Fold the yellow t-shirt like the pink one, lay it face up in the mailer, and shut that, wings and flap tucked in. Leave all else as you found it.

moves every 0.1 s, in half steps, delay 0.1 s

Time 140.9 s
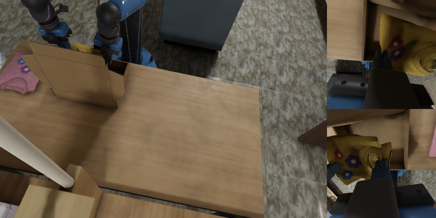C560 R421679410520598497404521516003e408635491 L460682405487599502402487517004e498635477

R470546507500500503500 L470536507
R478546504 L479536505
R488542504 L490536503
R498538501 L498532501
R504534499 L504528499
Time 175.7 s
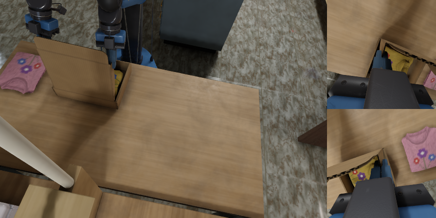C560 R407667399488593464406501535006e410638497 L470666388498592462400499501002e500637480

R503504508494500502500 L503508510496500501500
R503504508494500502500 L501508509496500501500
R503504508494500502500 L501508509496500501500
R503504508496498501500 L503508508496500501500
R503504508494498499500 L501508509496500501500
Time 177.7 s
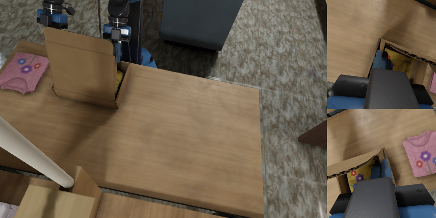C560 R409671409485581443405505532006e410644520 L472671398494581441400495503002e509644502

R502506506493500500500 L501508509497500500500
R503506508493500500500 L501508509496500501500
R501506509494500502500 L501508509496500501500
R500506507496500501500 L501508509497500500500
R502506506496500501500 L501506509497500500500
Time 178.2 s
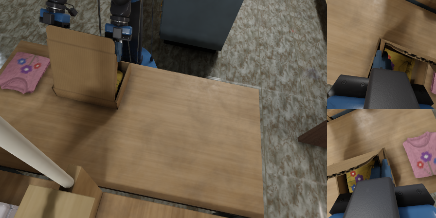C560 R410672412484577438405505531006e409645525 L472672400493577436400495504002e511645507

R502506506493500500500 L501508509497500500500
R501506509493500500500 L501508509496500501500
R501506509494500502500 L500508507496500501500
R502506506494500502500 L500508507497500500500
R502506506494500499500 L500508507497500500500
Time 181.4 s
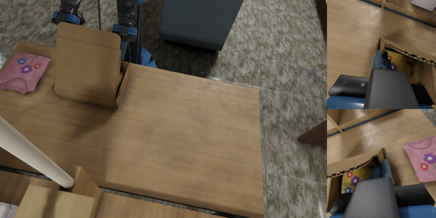C560 R411681422481554418404507527006e405643548 L474681410488554416401492510002e523643528

R501508504494500502500 L502506506496500501500
R501508504494500502500 L502508506496500501500
R502508506494500502500 L502508506496500501500
R500508507494500502500 L502508506496500501500
R499508506494500499500 L501508504496500501500
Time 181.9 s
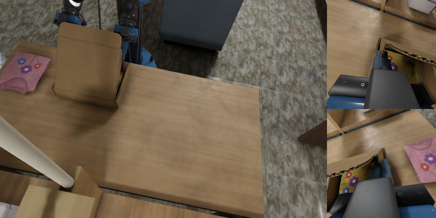C560 R411683424480548415404507526006e404643551 L475683412487549414401492510002e525643530

R499508506494500499500 L502508506496500501500
R499508506494500502500 L502508506496500501500
R502510506494500502500 L502508506496500501500
R501510504493500500500 L501508504496500501500
R499510506493500500500 L501508504496498501500
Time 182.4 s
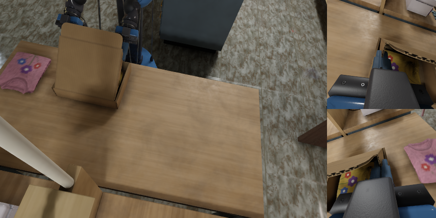C560 R412685425480544412404508525006e403643552 L475685413487544411401493511002e526643531

R499508506 L502508506496498501500
R501508504496500501500 L502508506496500501500
R501508504493500500500 L501508504496500501500
R501510504493500500500 L501508504494500502500
R501508504493500500500 L502510506496500501500
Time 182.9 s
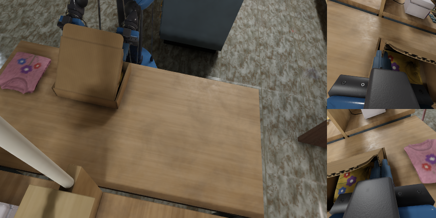C560 R412688426480538410403508525006e402642553 L475688414486538408401493512002e527642531

R501508504494500502500 L501510504496500501500
R501508504494500502500 L501510504496500501500
R501508504494500499500 L499508506496500501500
R501510504494500499500 L502508506496500501500
R501510504494500502500 L501510504496500501500
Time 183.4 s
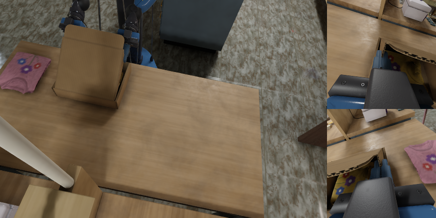C560 R412690427480532408403508524006e402642553 L476690416486532406401493513002e527642532

R501510504494500502500 L502510503496500501500
R501508504493500500500 L501508504496500501500
R501508504493500500500 L501510504496500501500
R500510503494500502500 L501510504497500502500
R500508503496500501500 L501510504496500501500
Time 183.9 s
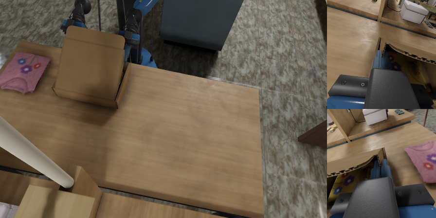C560 R412693429480526406403508523006e402642552 L476693417485526405401493514002e527642531

R502508503494500499500 L501510504496500501500
R501508502493500500500 L500510503496500501500
R500510503494500502500 L500508503494500502500
R502510503494500502500 L500508503494500502500
R502510503493500500500 L501510502496500501500
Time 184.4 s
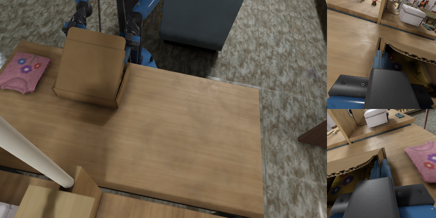C560 R412695430479521404403508523006e402643551 L476695418485521403401493514002e527643529

R502508503493500500500 L501508502496502501500
R501506502 L500506503
R500502500498500501506 L500502503500500500500
hold
L500500500
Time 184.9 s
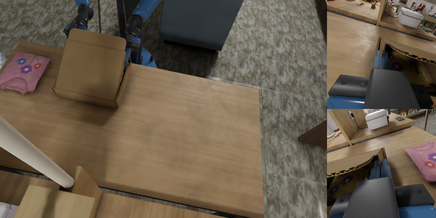C560 R412697430479517404403508522006e402643549 L476697418484517403401493514002e526643529

hold
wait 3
R500500500500500500510
hold
hold
hold
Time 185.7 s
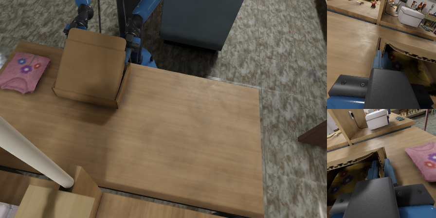C560 R412697430479517404403508522016e402643549 L476697418484518403401493515002e526643529

hold
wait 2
L500500500498500501500
hold
hold
R502500506
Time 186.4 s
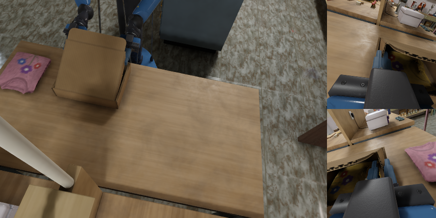C560 R412697430479517404403508522016e402643549 L476697418484518403401493515002e526643529

R506498523
R510496535
R510494537
R507494534 L498498501
R504494526
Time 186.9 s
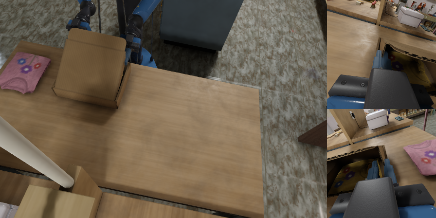C560 R414696438479517404403508523016e398642554 L476697418484518403401493515002e526643529

R500494517501498502500
R489494513510496507500
R479494512517494513500
R472492515518494514500
R467490516519494516500
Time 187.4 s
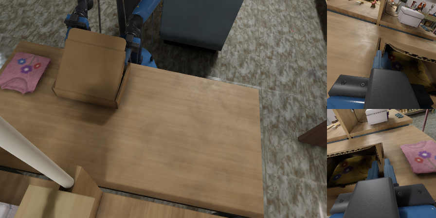C560 R410694442481525405402498519016e397639562 L476697418484518403401493515002e526643529

R472490513519494516500
R480488510519492516503 L500498500
R489482505518490519500
R494476502520488520504
R497472502521488522500
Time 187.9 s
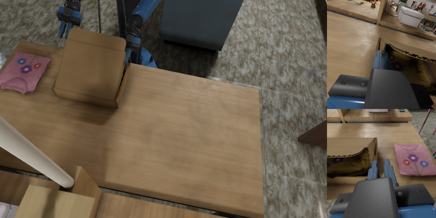C560 R406690445483540410403479509016e401636570 L476697418484518403401493515002e526643529

R497468502519488523505
R498468501519488523500
R498468501521488522500
R500470503521486522500
R501472502519486523500
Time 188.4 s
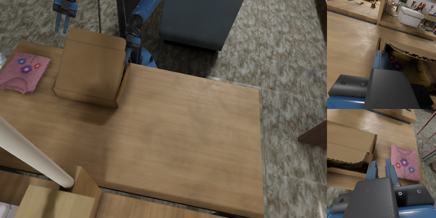C560 R405682445484551416408460493021e402636572 L476697418484518403401493515002e526643529

R504474499512484523500
R509476499507482524503
R515476497505482524500
R520476493505482524500
R524476493505482524500
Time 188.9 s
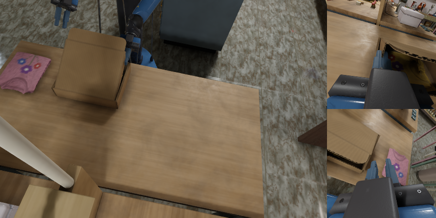C560 R408674445485556419424441473021e400636570 L476697418484518403401493515002e526643529

R529478492505482524504
R531482492505482524500
R531486492505482524505
R532490489505482524500
R530494491504484522500
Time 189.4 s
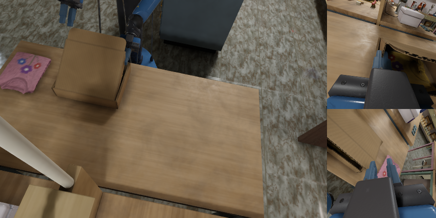C560 R417670442486556419446427459026e396638565 L476697418484518403401493515002e526643529

R530498491502486520500
R532500489501486519500
R532502489503488518500
R533502488503488518500
R536504489501488519500
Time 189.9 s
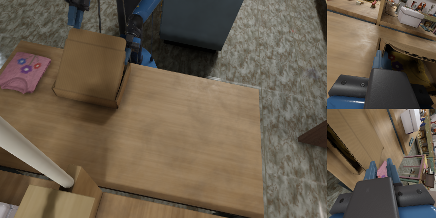C560 R426670439486556418466420451026e394640557 L476697418484518403401493515002e526643529

R538504488500488517500
R537506486502488516500
R538508485503488518500
R541514485501488519500
R538514488502490516500
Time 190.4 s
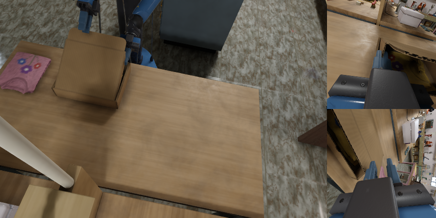C560 R435672436486554417484416448026e396642550 L476697418484518403401493515002e526643529

R520506493501494509500
R506500498
hold
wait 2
L500498500498500501514
hold
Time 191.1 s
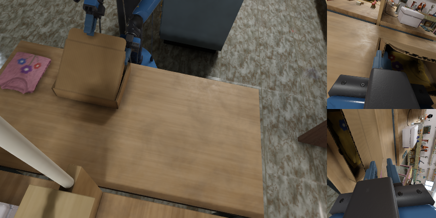C560 R439673435486554417491416447026e398643546 L476697418484518403401493515002e526643529

hold
hold
hold
hold
hold
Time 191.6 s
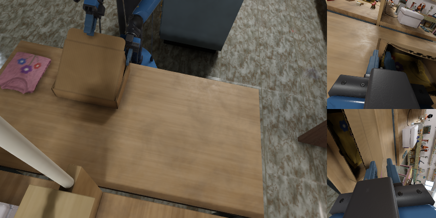C560 R439673435486554417491416447026e398643546 L476697418484517403401493515016e526643529

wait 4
L501498509
L504496519
L505494528
L503494532
L504496534506502491500
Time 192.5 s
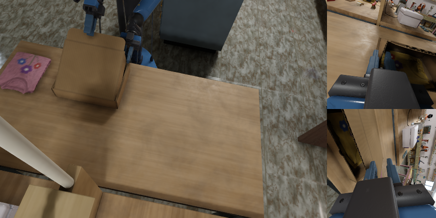C560 R439673435486554417491416447026e398643546 L477696423484517403401492515016e530642532

L505498528514506478500
L507500520521506478500
L508502514526502489497
L509502509528500495500
L512502506529500496500
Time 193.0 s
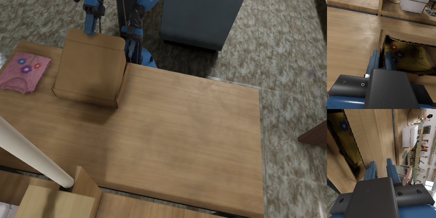C560 R439673435486554417491416447026e398643546 L479696429485534407402503517016e535640537

L514500502530498498500
L517502503530498498500
L517504503530500498500
L514504502530500498497
L513506501530504503500
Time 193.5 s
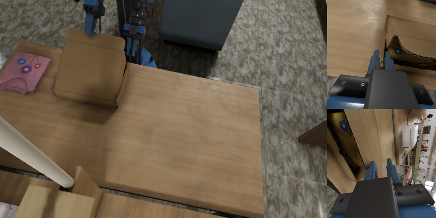C560 R439673435486554417491416447026e398643546 L483696430487561422401500517010e531639541

L513506501526508516500
L515504497524508523500
L514502492523510525497
L513504493523510525500
L511504495523510525500
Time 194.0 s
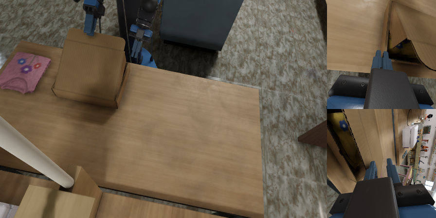C560 R439673435486554417491416447026e398643546 L487698429470574440405478522005e519641541

L508502494523510525500
L504502495523510525500
L498502497519506523500
L496502498514500522504
L496502498511496522504
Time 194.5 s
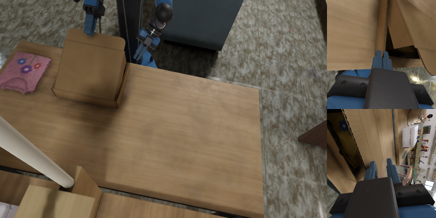C560 R439673434486554417491416447026e398643546 L488698428448574458415453522005e513643531

L495502496511496522504
L495502496511496522504
L494502495510496520497
L494504495510496520500
L494504495509496523500
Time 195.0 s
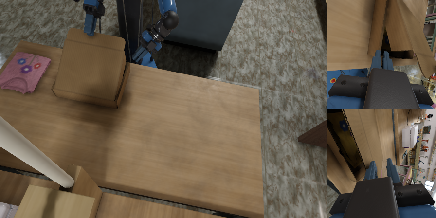C560 R439673435486554417491416447026e398643546 L487699427435566462426434513006e512644525

L494504495509496523500
L495504496510496520500
L495504496510496520500
L494506495511496522500
L494506495511496522500
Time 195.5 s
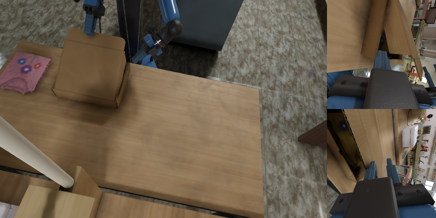C560 R439673435486554417491416447026e398643546 L485700425425555465440420504000e513645521

L494506492511498522500
L493506493511498522500
L493506493508496521500
L494506495510496520500
L493506493511496522500
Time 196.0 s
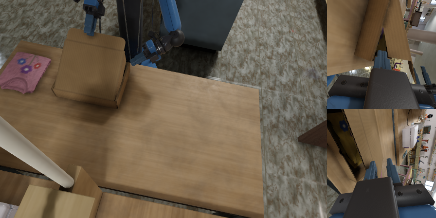C560 R439673435486554417491416447026e398643546 L483702423415540467460409493000e515645512

L494504495506496515500
L499502498502498506500
hold
hold
hold
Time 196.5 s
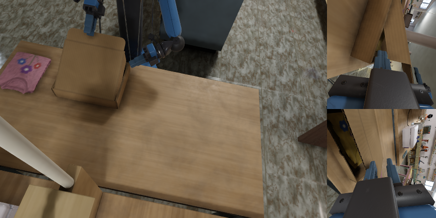C560 R439673435486554417491416447026e398643546 L482703422412533467469406489000e516645509

L496500501
L491502501
L490504500502500499500
L490504500
L490504500
L490504503500502500500
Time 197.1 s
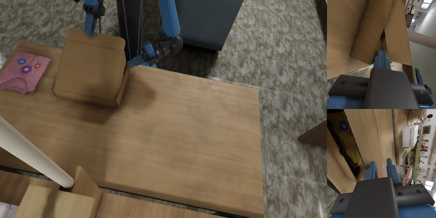C560 R439673435486554417491416447026e398643546 L480704422412534467468406488000e516645509

L490502500
L490502500
L490502500
L490502500
L489502498
